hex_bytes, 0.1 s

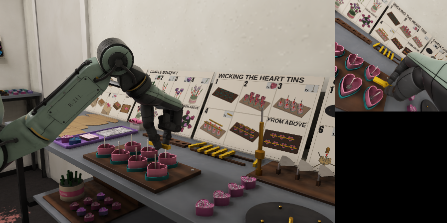R -15 219 731, 6 100 4, 77 -8 63, 0, tips 19 43 149, 22 69 151, 8 54 76, -14 51 67. Base. Camera 329, 0 19 98, 100 0 0

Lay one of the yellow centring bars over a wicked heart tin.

80B7CD82980C80F7EAFFF800800800800800800800800800800800800800800800
